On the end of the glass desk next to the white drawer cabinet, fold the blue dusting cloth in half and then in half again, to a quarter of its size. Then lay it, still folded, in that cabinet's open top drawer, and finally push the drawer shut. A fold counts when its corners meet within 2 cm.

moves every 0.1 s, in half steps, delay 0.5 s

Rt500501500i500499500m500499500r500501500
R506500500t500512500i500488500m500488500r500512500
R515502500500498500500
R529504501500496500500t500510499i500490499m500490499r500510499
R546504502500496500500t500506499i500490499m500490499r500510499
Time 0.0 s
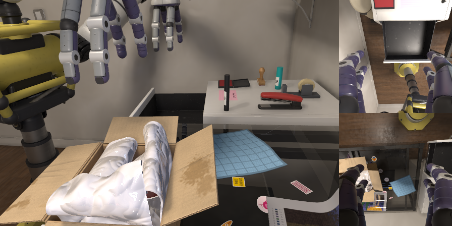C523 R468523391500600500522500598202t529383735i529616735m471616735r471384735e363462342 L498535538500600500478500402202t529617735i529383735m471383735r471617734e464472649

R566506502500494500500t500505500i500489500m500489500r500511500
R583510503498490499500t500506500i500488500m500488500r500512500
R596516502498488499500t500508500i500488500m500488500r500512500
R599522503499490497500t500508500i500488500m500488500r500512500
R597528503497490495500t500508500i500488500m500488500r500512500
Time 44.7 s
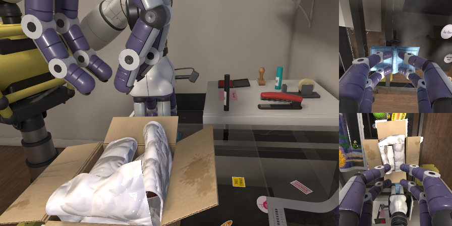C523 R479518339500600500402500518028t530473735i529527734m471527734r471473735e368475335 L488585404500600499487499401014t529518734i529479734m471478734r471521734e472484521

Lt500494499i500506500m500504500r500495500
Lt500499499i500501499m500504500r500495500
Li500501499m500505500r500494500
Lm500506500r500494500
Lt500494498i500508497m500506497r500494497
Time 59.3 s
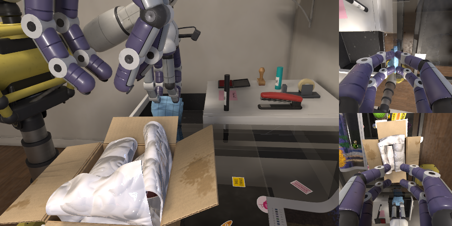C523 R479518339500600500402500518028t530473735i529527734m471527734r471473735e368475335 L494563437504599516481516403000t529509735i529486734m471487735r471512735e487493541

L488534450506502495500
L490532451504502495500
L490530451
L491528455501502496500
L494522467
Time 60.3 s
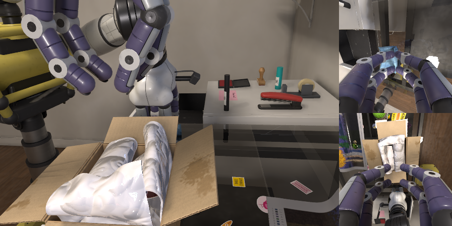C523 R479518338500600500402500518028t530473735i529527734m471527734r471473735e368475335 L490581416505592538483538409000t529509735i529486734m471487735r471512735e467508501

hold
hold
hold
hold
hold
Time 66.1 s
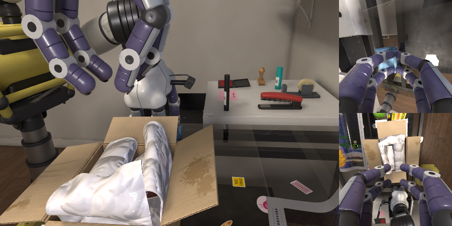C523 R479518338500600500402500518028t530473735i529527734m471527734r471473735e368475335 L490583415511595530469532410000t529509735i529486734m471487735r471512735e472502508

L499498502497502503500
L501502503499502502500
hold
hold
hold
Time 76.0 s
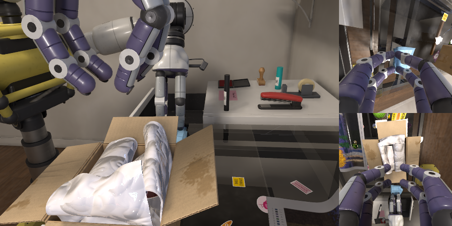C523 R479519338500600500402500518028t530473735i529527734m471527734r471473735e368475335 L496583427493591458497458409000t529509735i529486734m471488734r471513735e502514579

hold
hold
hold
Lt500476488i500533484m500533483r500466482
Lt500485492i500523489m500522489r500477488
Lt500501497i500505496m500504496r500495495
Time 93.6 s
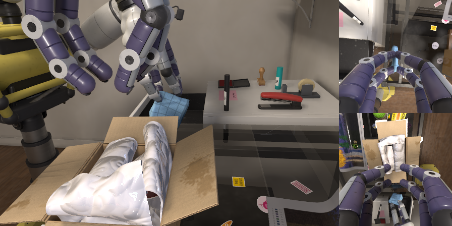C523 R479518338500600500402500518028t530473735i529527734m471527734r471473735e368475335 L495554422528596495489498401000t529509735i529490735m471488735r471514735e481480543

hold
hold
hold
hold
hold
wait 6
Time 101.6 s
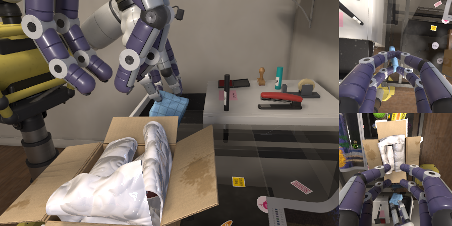C523 R479518338500600500402500518028t530473735i529527734m471527734r471473735e368475335 L495554422528596495489498401000t529509735i529490735m471488735r471514734e482481543

L514498523511502499500e493486502
L524498537515504500500
L528496544519506500500
L530498547521508498500
R500500500 L523508526521506498500
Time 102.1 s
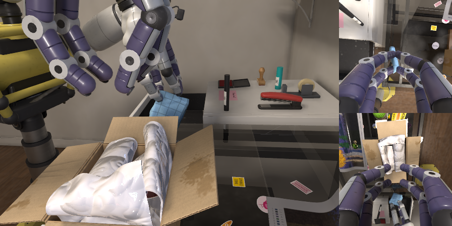C523 R479518338500600500402500518028t530473735i529527734m471527734r471473735e368475335 L496554423528596496488499401000t529509735i529490735m471488735r471514734e485487543

L513522498520502498500
L499532475518500497500e482524430
L492532464516500495500e477526424
L491532462514500494500
L492532460512500495500
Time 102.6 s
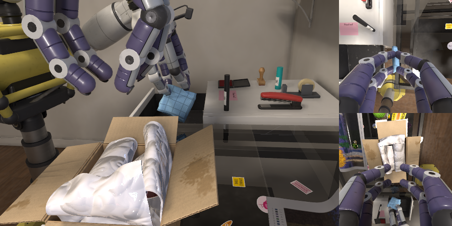C523 R479518339500600500402500518028t530473735i529527734m471527734r471473735e368475335 L503554434528595510482515403000t529509735i529490735m471488735r471514734e484485543

L492532460510502495500
L493532462508502494500
L491534462506502495500
L493534462504500495500
L492534464503500497500
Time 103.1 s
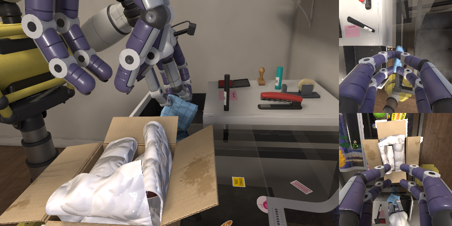C523 R479518338500600500402500518028t530473735i529527734m471527734r471473735e368475335 L502562426529593523482529406000t529509735i529490735m471488735r471513734e478491524

L492534464503502497500
L494536465
L494536467
L494532473499502497500
L494524477
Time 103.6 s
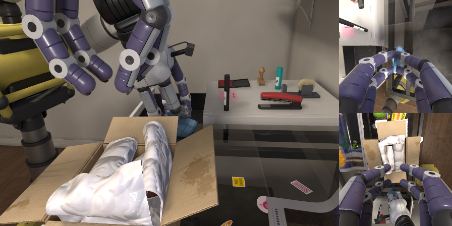C523 R479518338500600500402500518028t530473735i529527734m471527734r471473735e368475335 L500571416531590530483536408000t529509735i529490735m471488735r471513734e470497509

L498514487
hold
hold
L500500500500500500500
L500500500
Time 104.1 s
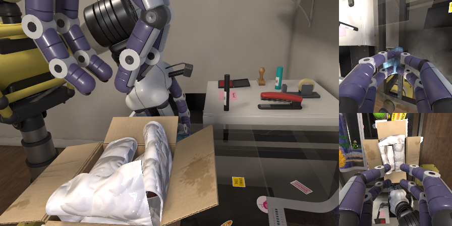C523 R479518338500600500402500518028t530473735i529527734m471527734r471473735e368475335 L499580408532590531483538409000t529509735i529490735m471488735r471513734e465504499

hold
hold
hold
hold
hold
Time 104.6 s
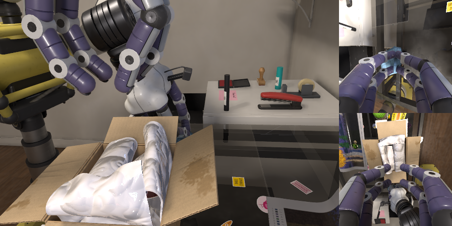C523 R479518338500600500402500518028t530473735i529527734m471527734r471473735e368475335 L499580407532589531483538409000t529509735i529490735m471488735r471513734e465504499

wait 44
L500500500497500501500
L500500500495500503500
L501500503491500503500
L503500503486498506500
L505498506478498510500
L505498506475498513500
L505498506473498513500
L503500505472500515500
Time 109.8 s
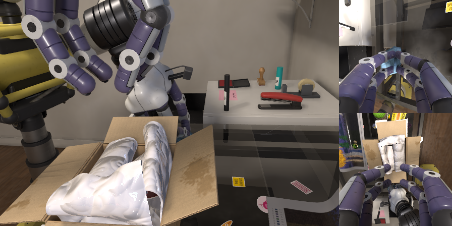C523 R479519338500600500402500518028t530473735i529527734m471527734r471473735e368475335 L498580407531591527482534408000t529509735i529490735m471488735r471513734e467503502

L505502506477500514500
L505500506482498511500
L501500503489498509500
L499500502492500506500
hold
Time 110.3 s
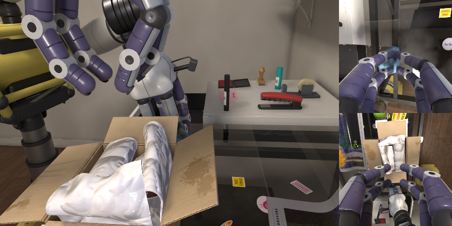C523 R479518338501600500402500518028t530473735i529527734m471527734r471473735e368475335 L499580408523597507481511402000t529509735i529490735m471488735r471514734e481503520

L502500501
hold
hold
hold
hold
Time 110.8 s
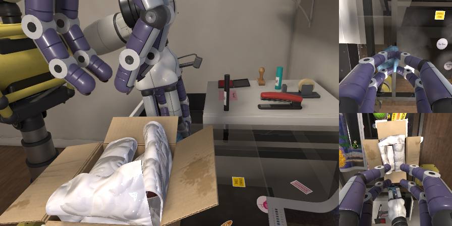C523 R479518338500600500402500518028t530473735i529527734m471527734r471473735e368475335 L499580408518598496481500402000t529509735i529490735m471488735r471514734e486505528

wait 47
L500492500
L503482503501500498500
L506468506
L508456507499500496500
L511450505
L510450503499500496500
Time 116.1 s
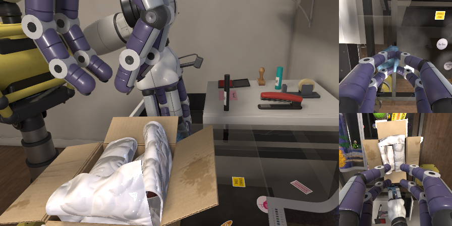C523 R479519338500600500402500518028t530473735i529527734m471527734r471473735e368475335 L499580408517598496481500402000t529509735i529490735m471488735r471514734e486505528

L510450501
L509448499499498496500
L510448495497498497500
L511448493492500498500
L512448489492500498500
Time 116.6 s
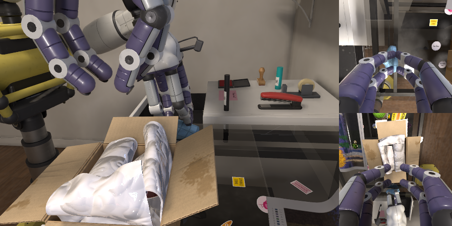C523 R479518338500600500402500518028t530473735i529527734m471527734r471473735e368475335 L501569409520598496481500402000t529509735i529490735m471488735r471514734e485500530

L510450486492500498500
L507454483492500498500
L509456486490500497500
L505466489492500498500
L506480494496500499500
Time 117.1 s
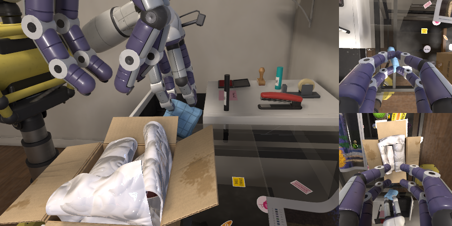C523 R479518338500600500402500518028t530473735i529527734m471527734r471473735e368475335 L505554408522597492482496402000t529509735i529490735m471488735r471514734e482493530

L503492497
hold
hold
hold
hold
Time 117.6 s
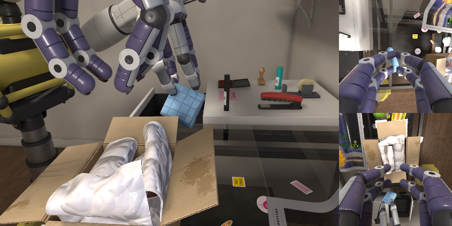C523 R479518338500600500402500518028t530473735i529527734m471527734r471473735e368475335 L506543404523596486482490402000t529509735i529490735m471488735r471514734e481489530

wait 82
L499508496497500501500
L497518491494500500500
L493532483491500501500
L489544480487500502500
L491552487482500505500
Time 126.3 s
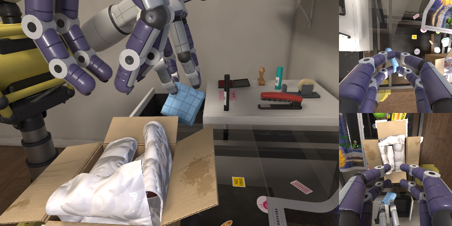C523 R479518338500600500402500518028t530473735i529527734m471527734r471473735e368475335 L507543404524596486482490402000t529509735i529490735m471488735r471514734e481489530

L493550502477500506500
L496542520475502505500
L499534531477502506500
L500528535477502507500e540534594
L501528538479502508500e536540593
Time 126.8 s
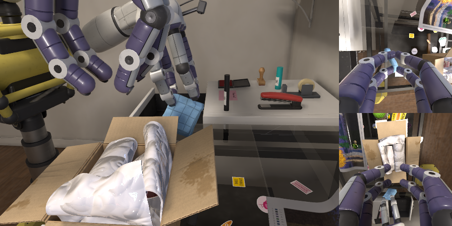C523 R479519338500600500402500518028t530473735i529527734m471527734r471473735e368475335 L505553400523595477482481403000t529509735i529490735m471488735r471514734e486495535

L500528540481502509500e532546587
L501528538481502507500
L501530536481500507500
L501530536481500507500
L500530534483502507500
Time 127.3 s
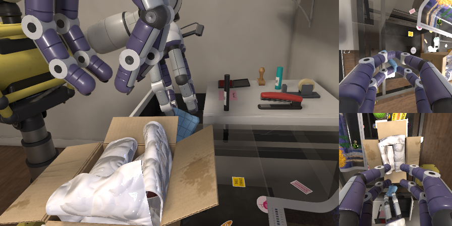C523 R479518338501600500402501518028t530473735i529527734m471527734r471473735e368475335 L504562406520588457483460410000t529509735i529490735m471488735r471514734e497505558

L500530534486502506500
L500530534486502504500
L498532533488500505500
L501532532491500503500
L501532530491502501500
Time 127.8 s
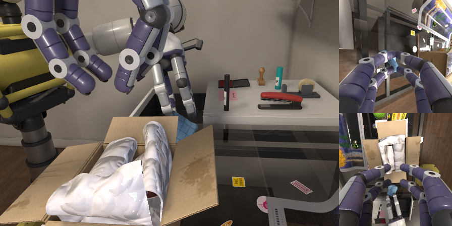C523 R479518338501600500402501518028t530473735i529527734m471527734r471473735e368475335 L504570415516580442485444418000t529509735i529490735m471488735r471514734e503518580

L501526525493502502500
L499516516497500503500
L498508508
hold
hold
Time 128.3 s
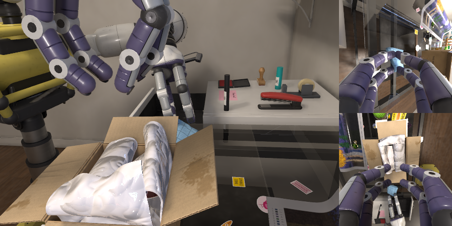C523 R479519338500600500402500518028t530473735i529527734m471527734r471473735e368475335 L503577423515574434485436425000t529509735i529490735m471488735r471514735e504527593

hold
hold
hold
hold
hold
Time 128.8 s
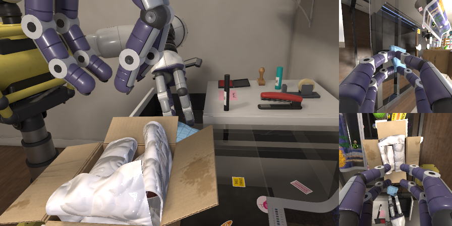C523 R479518338500600500402500518028t530473735i529527734m471527734r471473735e368475335 L503580426514572432486434426000t529509735i529490735m471488735r471514735e503531599

hold
hold
hold
hold
hold
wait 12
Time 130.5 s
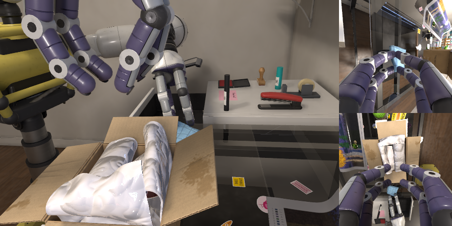C523 R479518338500600500402500518028t530473735i529527734m471527734r471473735e368475335 L503580426514573433486434426000t529509735i529490735m471488735r471514735e503531599

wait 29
L502494501503500499500
L502484501504500499500
L501468503511500499500
L501454504518500497500e496440465
L501440504523500494500e493420456
L501434509525500495500
L502434520526500496500
L505438533529500494500
L504444554527500494500
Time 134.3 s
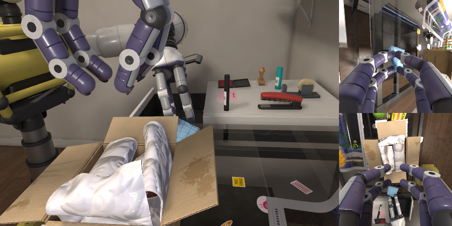C523 R479518338500600500402500518028t530473735i529527734m471527734r471473735e368475335 L504577426514575435486437424000t529509735i529490735m471488735r471514735e503528597

L506456569525498495500
L509466580522498496500
L506474581522500496500
L507482586520500496500
L507492586520498498500e488474538
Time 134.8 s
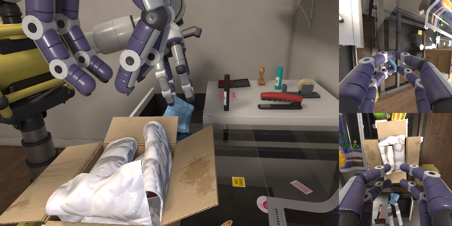C523 R479518338500600500402500518028t530473735i529527734m471527734r471473735e368475335 L504559433517588455482458411000t529509735i529490735m471488735r471514734e500505587

L507504586517498499500
L505512585515500500500
L504526583513500500500
L503538572513498500500
L501550557511498499500
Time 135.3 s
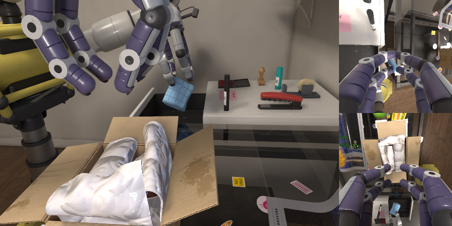C523 R479518338500600500402500518028t530473735i529527734m471527734r471473735e368475335 L506552454521593469481473406000t529509735i529490735m471488735r471514734e498499595

L500560540508500500500e500518527
L497568522
L495570511
L494564505
L495552503
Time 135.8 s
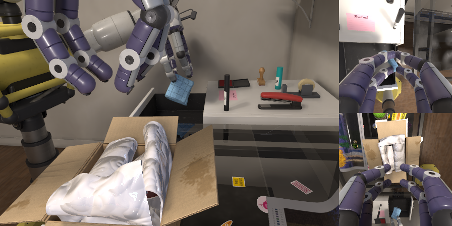C523 R479518338500600500402500518028t530473735i529527734m471527734r471473735e368475335 L507558478523595480481484403000t529509735i529490735m471488735r471514734e496501612

L497536501
L497522501
L498510499
hold
L500500500
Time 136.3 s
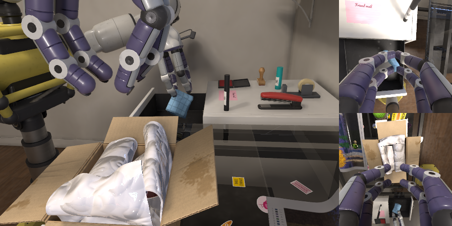C523 R479518338500600500402500518028t530473735i529527734m471527734r471473735e368475335 L506576483523596482481486403000t529509735i529490735m471488735r471514734e497509615

hold
hold
hold
hold
hold
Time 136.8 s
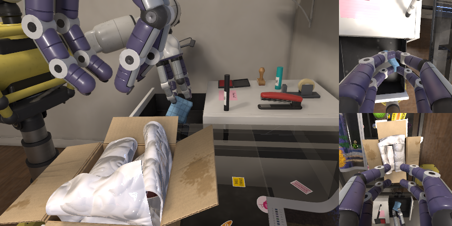C523 R479518338500600500402500518028t530473735i529527734m471527734r471473735e368475335 L506580483523596482481487403000t529509735i529490735m471488735r471514734e497510615

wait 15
Le497488503
Le491468501
Le486454504
Le484450505
Le482446505
Le480444504
Le479446502
Le477446499
Le477446499
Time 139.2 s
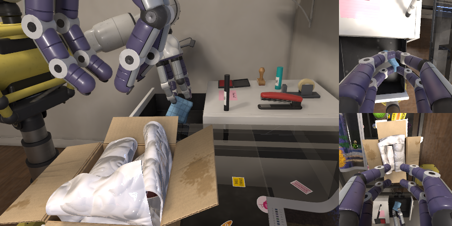C523 R479519338500600500402500518028t530473735i529527734m471527734r471473735e368475335 L506581483523596483481487403000t529509735i529490735m471488735r471514734e495502615

Le476448497
Le474448496
Le473446494
Le471444491
Le472448489
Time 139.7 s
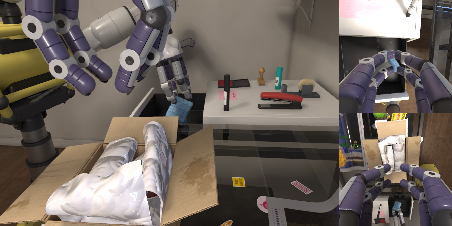C523 R479519338500600500402500518028t530473735i529527734m471527734r471473735e368475335 L506581483523596483482487403000t529509735i529490735m471488735r471514734e489486615

Le470450489
Le467446486
Le467448484
Le465448483
Le474464488
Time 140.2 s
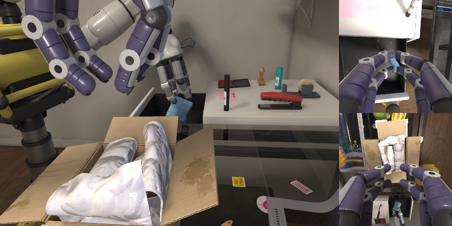C523 R479518338500600500402500518028t530473735i529527734m471527734r471473735e368475335 L506581483523596482481486403000t529509735i529490735m471488735r471514734e482472612

hold
hold
L502498501
hold
L500500500
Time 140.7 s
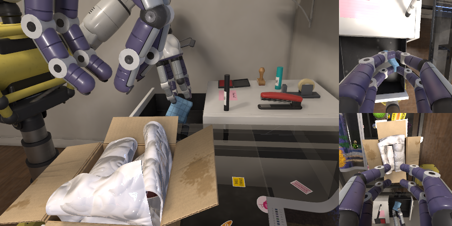C523 R479518338500600500402500518028t530473735i529527734m471527734r471473735e368475335 L506581483523596482481486403000t529509735i529490735m471488735r471514734e474459608

hold
hold
hold
hold
hold
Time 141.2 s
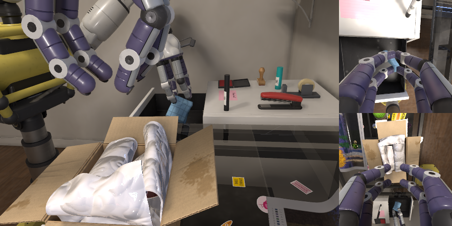C523 R479518338500600500402500518028t530473735i529527734m471527734r471473735e368475335 L506580483523596482481486403000t529509735i529490735m471488735r471514734e473459608

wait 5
L503508497496500501500e508512507
L504516493494500500500e520530517
L509530490489500501500e534552525
L513542485484500504500e542572534
L515550486480500504500e543582545
L513550493480500504500e531572549
L506542508480500502500e517560562
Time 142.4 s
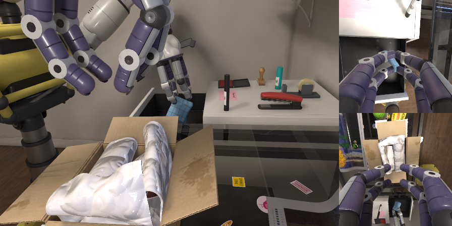C523 R479518338500600500402500518028t530473735i529527734m471527734r471473735e368475335 L506581482523595481481485403000t529509735i529490735m471488735r471514734e474460608

L499536523480500502500e511570579
L496530532480500502500e505578592
L495528536482500503500e498572589
L495526536482500503500e488556580
L493526536484500504500e483548574
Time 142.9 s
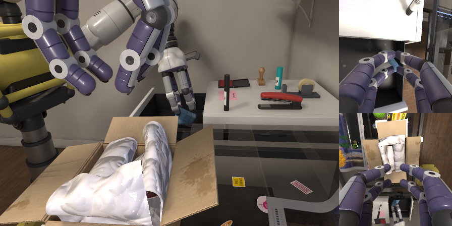C523 R479519338500600500402500518028t530473735i529527734m471527734r471473735e368475335 L509594480520592466483469406000t529509735i529490735m471488735r471514734e484480620

L495526536486500504500e483552570
L495528536486502504500e482568572
L495526536486502504500e479578573
L493528537486500504500e474570570
L496526534487500502500
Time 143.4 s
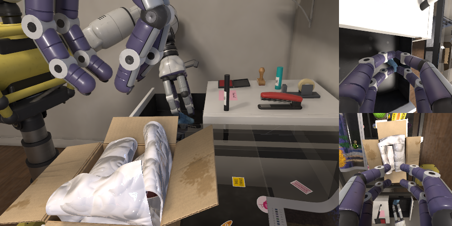C523 R479518338501600500402500518028t530473735i529527734m471527734r471473735e368475335 L508601488518586452484454413000t529509735i529490735m471488735r471514734e483497642

L494528534489500503500
L494528534491500503500
L494526534493500502500
L494528534493500502500
L494526532e471544541
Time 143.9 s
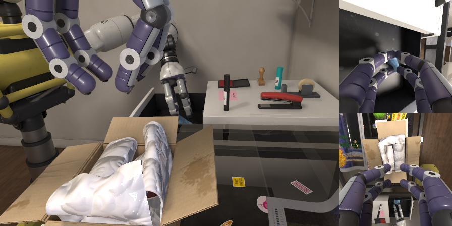C523 R479518338500600500402500518028t530473735i529527734m471527734r471473735e368475335 L506608497516579441484443419000t529509735i529490735m471488735r471514734e477514660

Re499498502 L496520526497500501500
L497516518e486520519
hold
hold
L502502501
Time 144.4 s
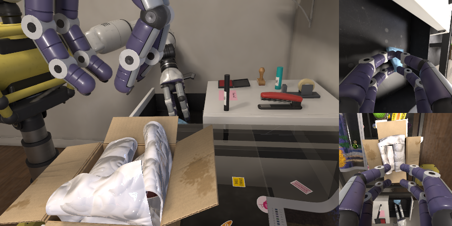C523 R479518338501600500402500518028t530473735i529527734m471527734r471473735e368475335 L505615506514575436485437423000t529509735i529490735m471488735r471514735e468525673

hold
hold
hold
hold
hold
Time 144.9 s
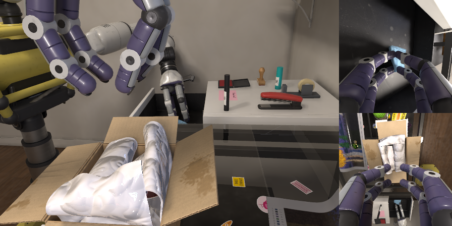C523 R479519338500600500402500518028t530473735i529527734m471527734r471473735e368475335 L504618509514575435485437424000t529509735i529490735m471488735r471514735e467528675

hold
hold
hold
hold
hold
hold
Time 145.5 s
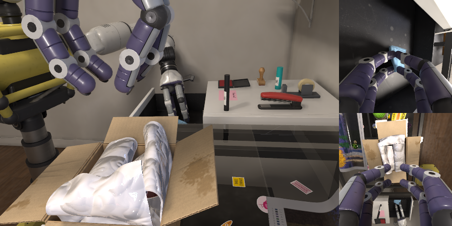C523 R479518338500600500402500518028t530473735i529527734m471527734r471473735e368475335 L504617509514575436485437424000t529509735i529490735m471488735r471514735e466528675

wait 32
L500496500503500499500t500476488i500535481m500535482r500466483
L499494502507498498500t500486492i500523487m500524488r500476489
L500494500t500504497i500501495m500502496r500497496
Lt500514499i500485499m500487499r500511499
Lt500516501i500483501m500484500r500513500
L500500500t500512502i500486502m500485502r500513502
L499500502502502501500m500494501r500505501
L501500503506502500500m500499500
L501498504511500499500m500501500
L501498509515500498500
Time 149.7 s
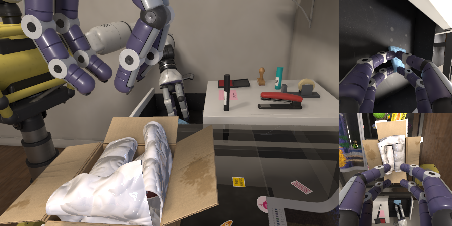C523 R479518338500600500402500518028t530473735i529527734m471527734r471473735e368475335 L504617509515577438486440422010t529518733i529483733m471482733r471519733e467527674

L500498513520500498500
L500494513524500497500
L501484511530502499500
L498474508531502501500e537436436
L492464500532504504500e540428424
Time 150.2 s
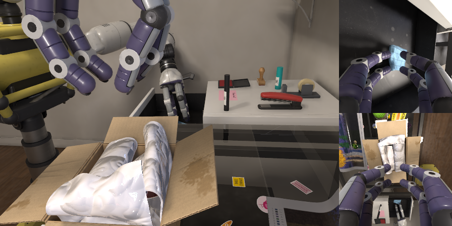C523 R479518338500600500402500518028t530473735i529527734m471527734r471473735e368475335 L504616510515580442485444419028t529526735i529473734m471473734r471527734e469525672

L484462491534504506500e544428413
L475474480534502511500e549426389
L467490471534502513500
L464500466532504512500
L464504466528504511500
